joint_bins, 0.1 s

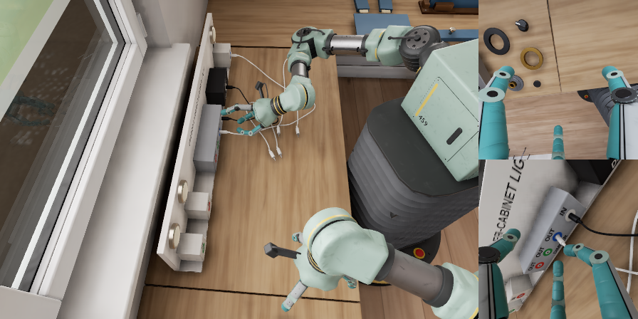R joints 55 52 -65 126 56 -116 -59, 559 -311 814, 74 -29 -60, -56 22 -80, 58, tips 0 -73 147, 17 9 146, -17 10 146. L joints 115 35 -102 77 -112 120 -90, 561 242 991, 0 0 -100, 0 -100 0, 142, tips 0 82 147, 71 -41 147, -71 -41 147. Torso joints 232. Base. Camera 716 337 1690, -11 -50 -86, -96 29 -4

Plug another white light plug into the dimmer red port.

128 128 128 128 128 128 128 105 128 128 128 128 128 128 128 128 128 128 128 128 128 128 128 128 255 128 128 128 128 128 128 128 128 128 128 128 128 128
